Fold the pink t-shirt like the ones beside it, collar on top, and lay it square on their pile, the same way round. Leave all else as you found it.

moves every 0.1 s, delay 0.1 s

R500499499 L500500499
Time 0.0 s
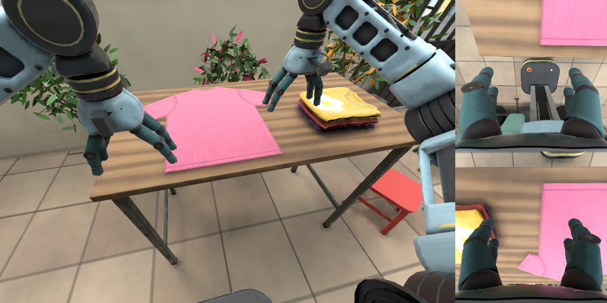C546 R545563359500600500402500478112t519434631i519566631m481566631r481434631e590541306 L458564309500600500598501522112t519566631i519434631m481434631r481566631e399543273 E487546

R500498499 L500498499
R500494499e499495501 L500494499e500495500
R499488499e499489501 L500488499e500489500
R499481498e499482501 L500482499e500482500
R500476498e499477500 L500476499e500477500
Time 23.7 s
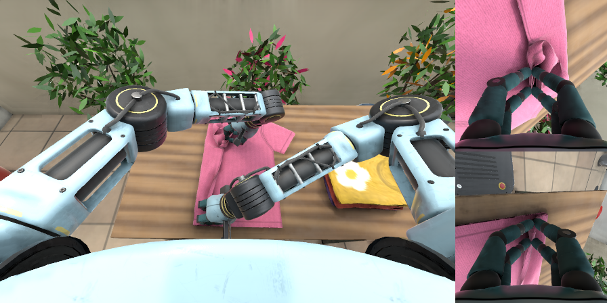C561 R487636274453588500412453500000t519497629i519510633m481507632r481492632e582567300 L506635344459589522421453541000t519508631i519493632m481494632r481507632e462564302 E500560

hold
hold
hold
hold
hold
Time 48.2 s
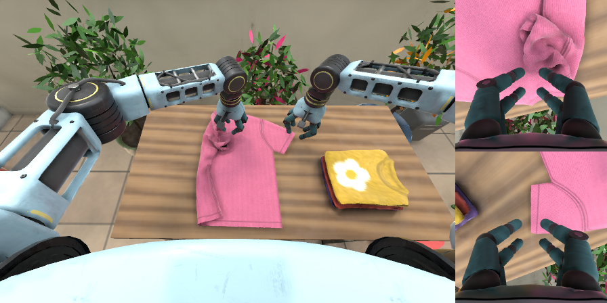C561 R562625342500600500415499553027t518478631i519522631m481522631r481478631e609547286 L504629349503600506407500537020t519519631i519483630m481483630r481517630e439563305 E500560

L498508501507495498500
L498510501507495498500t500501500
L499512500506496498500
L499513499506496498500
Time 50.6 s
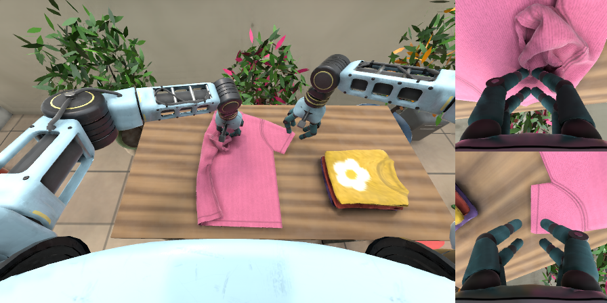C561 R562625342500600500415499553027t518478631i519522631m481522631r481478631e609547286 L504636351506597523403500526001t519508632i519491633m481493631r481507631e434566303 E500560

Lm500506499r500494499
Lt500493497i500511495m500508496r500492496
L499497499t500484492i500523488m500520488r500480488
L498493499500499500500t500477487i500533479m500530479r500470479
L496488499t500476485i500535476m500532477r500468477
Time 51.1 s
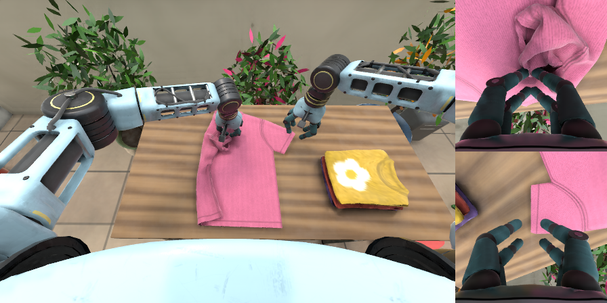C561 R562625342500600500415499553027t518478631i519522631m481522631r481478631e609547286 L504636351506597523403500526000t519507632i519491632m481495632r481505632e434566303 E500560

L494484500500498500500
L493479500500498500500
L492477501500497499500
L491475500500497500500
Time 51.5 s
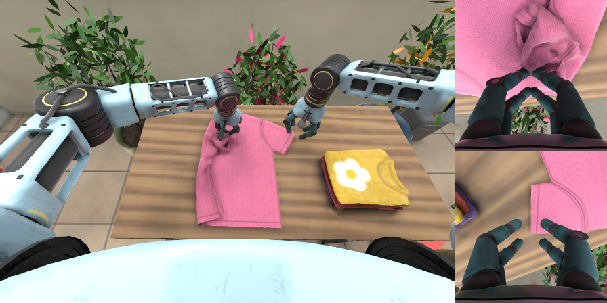C561 R562625342500600500415499553027t518478631i519522631m481522631r481478631e609547286 L502632351506597524403500524000t519507632i519492632m481495631r481505631e432564304 E500560

L489476500500497500500t500476486
L487476499500496500500
L486478499500496500500e490488500
L484479500500495500500e488487499
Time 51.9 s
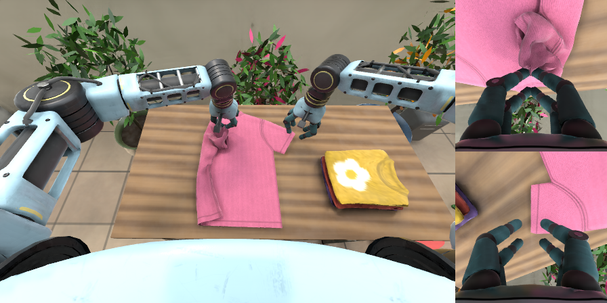C561 R562625342500600500415499553027t518478631i519522631m481522631r481478631e609547286 L499623351506597524402500521000t519507632i519492632m481495631r481505631e428561304 E500560

L483480500499495500500
L481481500499495500500
L480481500500495500500
L479482499500495500500
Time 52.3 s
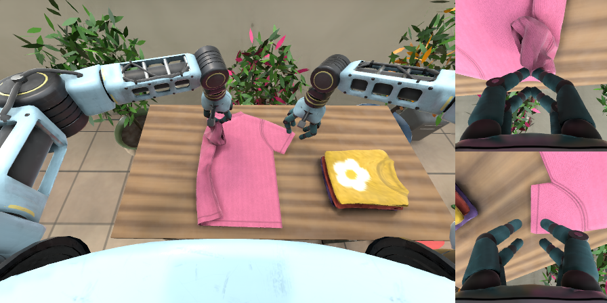C561 R562625342500600500415499553027t518478631i519522631m481522631r481478631e609547286 L494617351505597524401501516000t518507632i519492632m481495631r481505631e424557303 E500560

L478483498500495500500
L478485498500495500500
L481487499500495500500
L485489500
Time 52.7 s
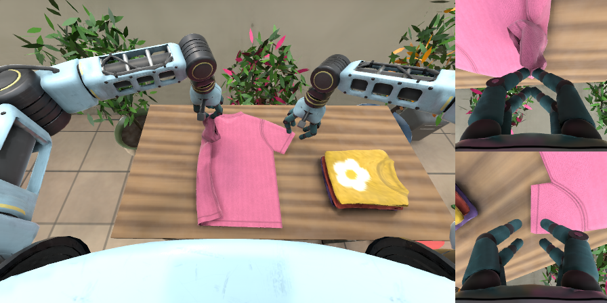C561 R562625342500600500415499553027t518478631i519522631m481522631r481478631e609547286 L486610351503597524400501509000t518507632i519492632m481495631r481505631e418554301 E500560

L489492500499497501500
L494495499
hold
L499499499500500500500
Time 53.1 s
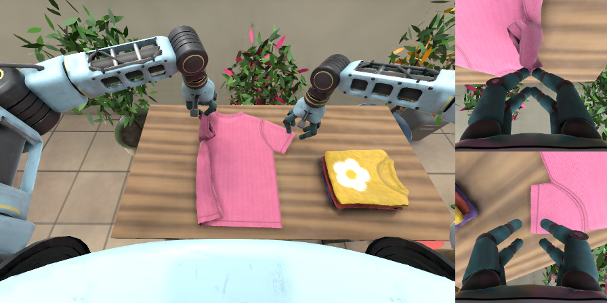C561 R562625342500600500415499553027t518478631i519522631m481522631r481478631e609547286 L482607351502597524400501505000t518507632i519492632m481495631r481505631e415553300 E500560

hold
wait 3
L501501501500501501500
L503503503501502502500
L506505506501503503500
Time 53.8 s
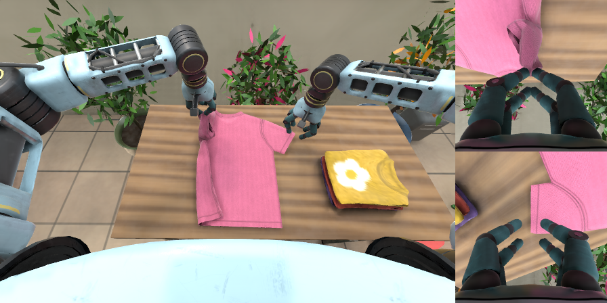C561 R562625342500600500415499553027t518478631i519522631m481522631r481478631e609547286 L482608352501597524400500506000t518507632i519492632m481495631r481505631e415553300 E500560

L509507508501504503500
L513510509501505504500
L516512509501506505500
L518514508501506506500
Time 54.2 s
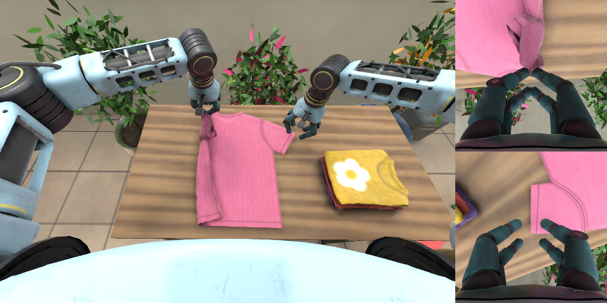C561 R562625342500600500415499553027t518478631i519522631m481522631r481478631e609547286 L486611355498597524401496511000t518507632i519492632m481495631r481505631e420554302 E500560

L519514507502506506500
L520515504502506506500
L521515502502505506500
L522516500502505506500
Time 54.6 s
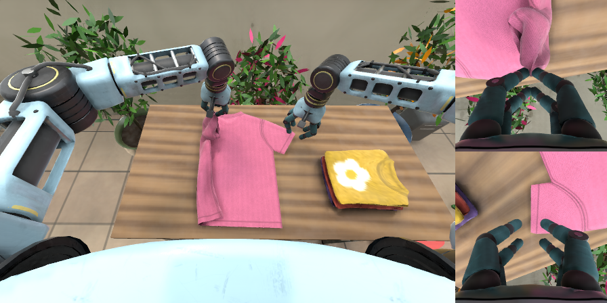C561 R562625342500600500415499553027t518478631i519522631m481522631r481478631e609547286 L492616357493596526402488518000t519507632i519492632m481495631r481505631e429555304 E500560

L522516499502505506500
L521517498502505506500
L521518498502505506500
L521519498502505506500
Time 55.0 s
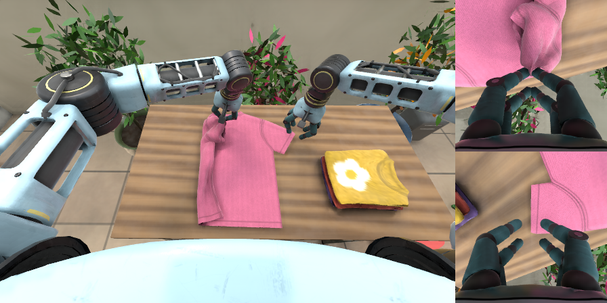C561 R562625342500600500415499553027t518478631i519522631m481522631r481478631e609547286 L500622358487595528405480523000t519507632i519492632m481495631r481505631e440558305 E500560

L520519498502505506500e531505497
L520518498503505506500
L519517498503505506500
L517516498503504505500
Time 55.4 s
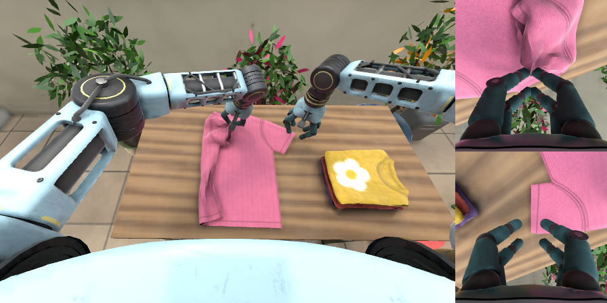C561 R562625342500600500415499553027t518478631i519522631m481522631r481478631e609547286 L507629357481593531408472528000t519507632i519492632m481495631r481505631e451560305 E500560

L514514498502504504500
L510511499502503503500
L507508499501502503500
hold
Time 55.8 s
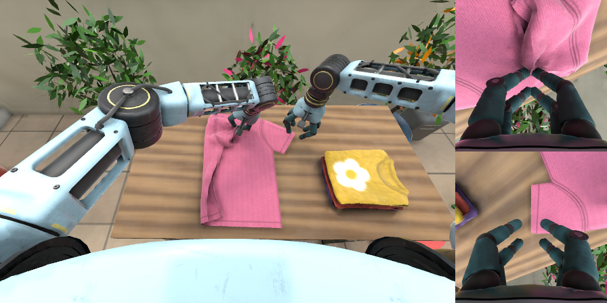C561 R562625342500600500415499553027t518478631i519522631m481522631r481478631e609547286 L512633357478592534411467531000t519507632i519492632m481495631r481505631e459563303 E500560

hold
hold
hold
L501499499t500478488i500531480m500528481r500472481
L503499499t500491494i500516491m500512491r500487491
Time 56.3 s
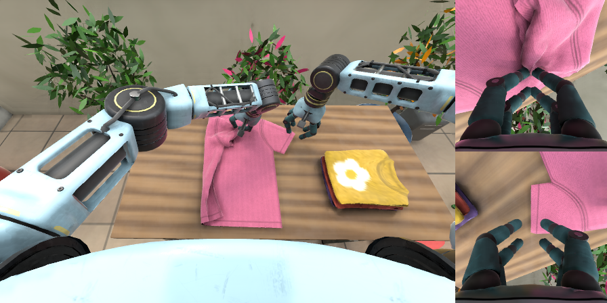C561 R562625342500600500415499553027t518478631i519522631m481522631r481478631e609547286 L513634357477591534411466532000t519508632i519492632m481495631r481505631e462564302 E500560

L504498498t500506498i500497498m500493498r500507498
L505498498t500511499i500489499m500486500r500514500
L504497498t500512500i500487500
L504498498t500507501i500490501
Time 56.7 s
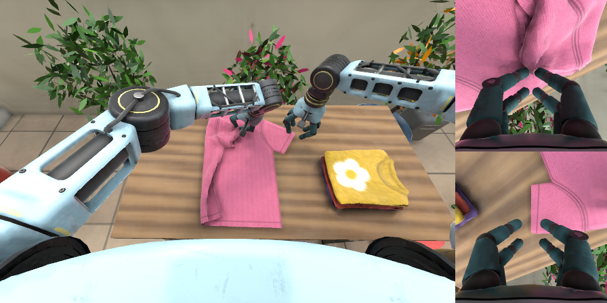C561 R562625342500600500415499553027t518478631i519522631m481522631r481478631e609547286 L514634357477591534412466532012t519515630i519487630m481487630r481513630e463564301 E500560

Li500496501
hold
Lt500499500
Li500501500
hold
L499498499
L501495498500500498500
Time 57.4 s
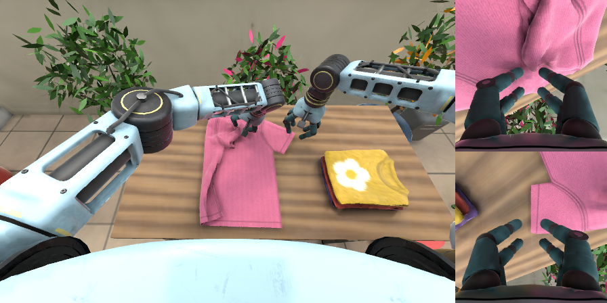C561 R562625342500600500415499553027t518478631i519522631m481522631r481478631e609547286 L515634357477591534411466532022t519519631i519481631m481481631r481519631e465564301 E500560

L503490497499499497500
L505484495497499495500
L506479493496498494500
L506474489495496493500
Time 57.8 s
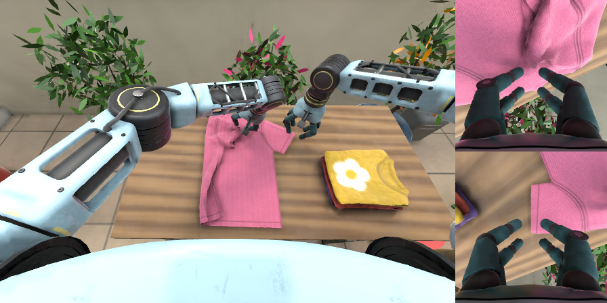C561 R562625342500600500415499553027t518478631i519522631m481522631r481478631e609547286 L517631356479592533410469531022t519519631i519481631m481481631r481519631e464562301 E500560

L504472485494494493500
L501473479494492494500
L496478472494491494500
L490483465494490495500e474494506
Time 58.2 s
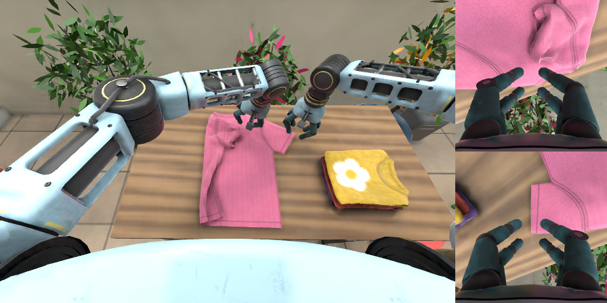C561 R562625342499600500415499553027t518478631i519522631m481522631r481478631e609547286 L519622352485596526406478528022t519519631i519481631m481481631r481519631e459559303 E500560

L485487460494489495500e470495506
L482492456494489495500
L480497454494489495500
L479501452494489495500
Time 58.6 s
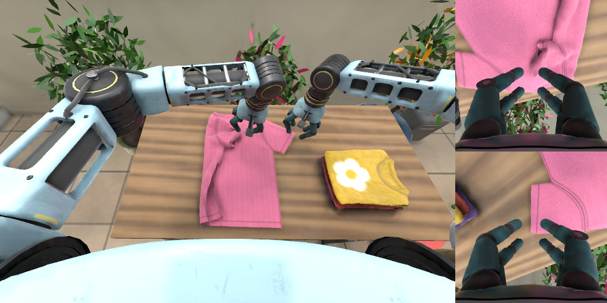C561 R562625342499600500415499553027t518478631i519522631m481522631r481478631e609547286 L515617339489598519402486517022t519519631i519481631m481481631r481519631e449557305 E500560

L478505451493489495500
L477509450493489495500
L477512450493489495500
L477513450494490496500
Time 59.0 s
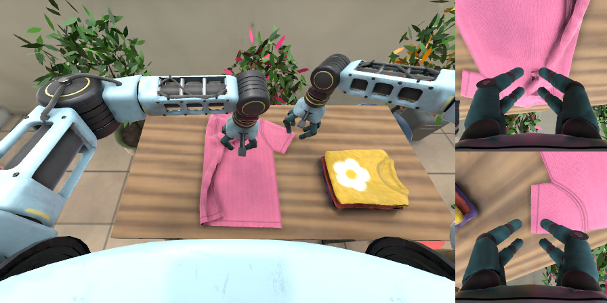C561 R562625342499600500415499553027t518478631i519522631m481522631r481478631e609547286 L509618325493599512401492507022t519519631i519481631m481481631r481519631e436561305 E500560

L478514451495490497500
L480514453496490498500
L483514455497490498500e482509493
L485514456497490498500e485509493
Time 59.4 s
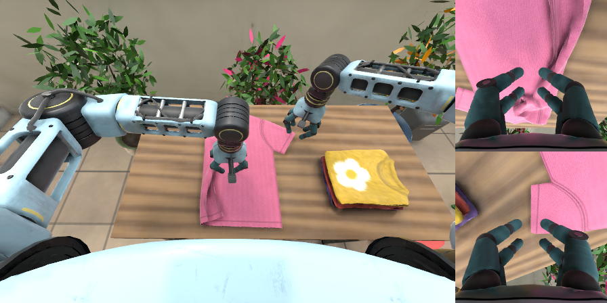C561 R562625342499600500415499553027t518478631i519522631m481522631r481478631e609547286 L501623306498600506400498493022t519519631i519481631m481481631r481519631e427566302 E500560

L486514458497491499500e487510493
L487514460497491499500e489514492
L488513463498492499500
L491511468498493499500
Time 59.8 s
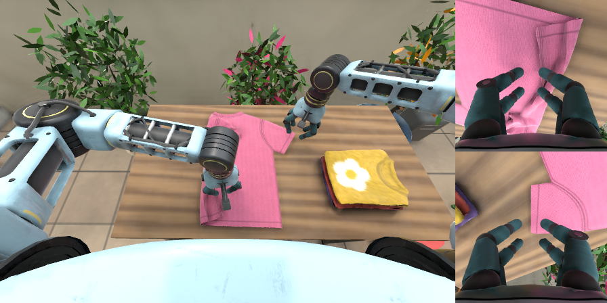C561 R562625342500600500415499553027t518478631i519522631m481522631r481478631e609547286 L496628291499600503402500482022t519519631i519481631m481481631r481519631e422570300 E500560

L493509474498494499500
L494507480498495499500
L495505485
L496503491
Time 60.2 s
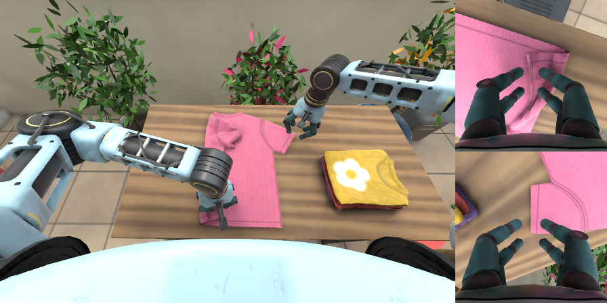C561 R562625343500600500415499553027t518478631i519522631m481522631r481478631e609547286 L494632282500600501403501474022t519519631i519481631m481481631r481519631e419573298 E500560

L498501495500499500500
hold
hold
hold
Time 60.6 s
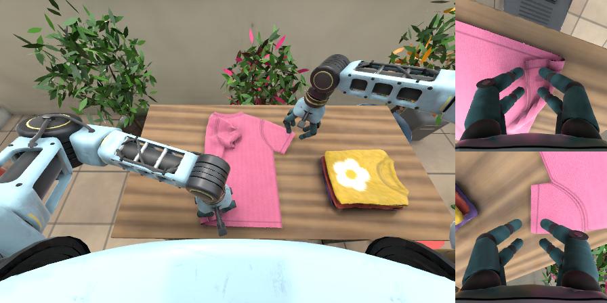C561 R562625343500600500415499553027t518478631i519522631m481522631r481478631e609547286 L493632280501600501404501473022t519519631i519481631m481481631r481519631e419574297 E500560

L500502500
L500504500
L500507500500499499500
L499509500500498499500
L499510500500497499500
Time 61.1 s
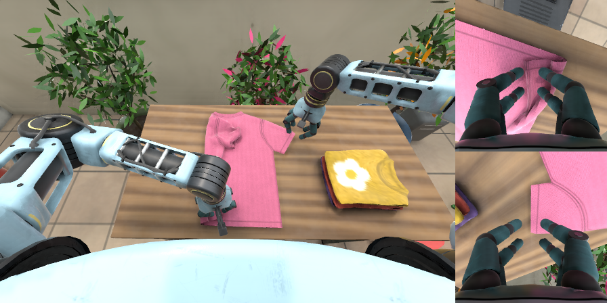C561 R562625343500600500415499553027t518478631i519522631m481522631r481478631e609547286 L493634280501600500404501472022t519519631i519481631m481481631r481519631e419575297 E500560

L499509501500498499500
L500508501500498499500
L500506500
L500504499500499499500
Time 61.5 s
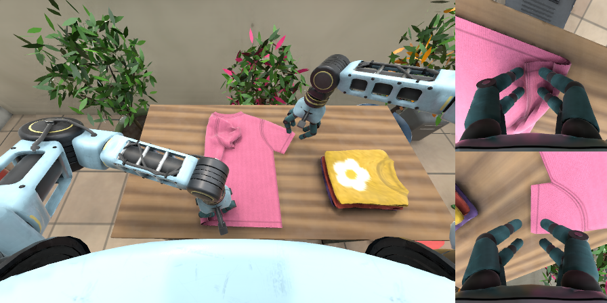C561 R562625343500600500415499553027t518478631i519522631m481522631r481478631e609547286 L493637280502600500405502470022t519519631i519481631m481481631r481519631e418576296 E500560

hold
hold
hold
L500501500501500500500t500495500i500506500m500505500r500495500
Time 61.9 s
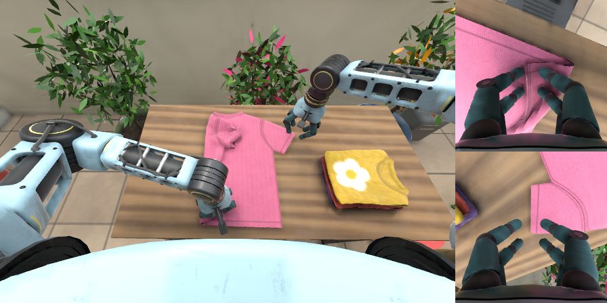C561 R562625343500600500415499553027t518478631i519522631m481522631r481478631e609547286 L493638280503600500405503469022t519519631i519481631m481481631r481519631e418577295 E500560

hold
L500501500t500495500i500506500m500505500
L500501500501500499500t500495500i500506500m500505500r500495500
Lt500495500i500506500m500505500r500495500
